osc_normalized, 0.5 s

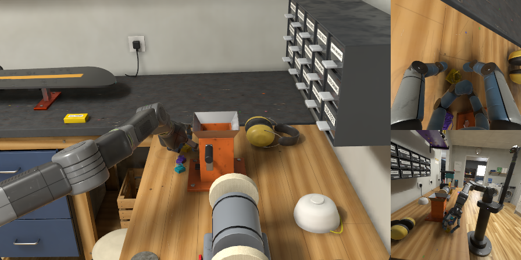R 809 114 20, 65 19 -73, 25 -97 -3, 51, tips 0 -34 147, 30 0 146, 0 34 146, 20 0 104. Camera -11 -864 710, 60 67 -44, 73 -68 -5

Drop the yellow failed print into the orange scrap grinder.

[0.000, 0.000, 0.000, 0.000, 0.000, 0.000, 0.75, 0.000, 0.112, 0.000, 0.000, 0.000, 0.000, 0.000, -0.103, 0.004, 0.000, 0.000, 0.000]
